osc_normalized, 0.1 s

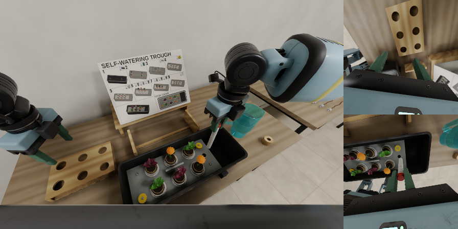R 396 -150 1087, 1 0 -100, 51 -86 1, 18. L 326 343 1065, 1 0 -100, 100 -2 1, 69. Base. Head 0 46. Camera 136 1 1410, 70 0 -72, 0 -100 0

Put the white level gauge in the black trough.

[0.002, 0.003, -0.074, 0.000, 0.000, 0.000, 0.80, 0.000, 0.000, 0.000, 0.000, 0.000, 0.000, -0.26, 0.000, 0.000, 0.000, 0.000, 0.000]
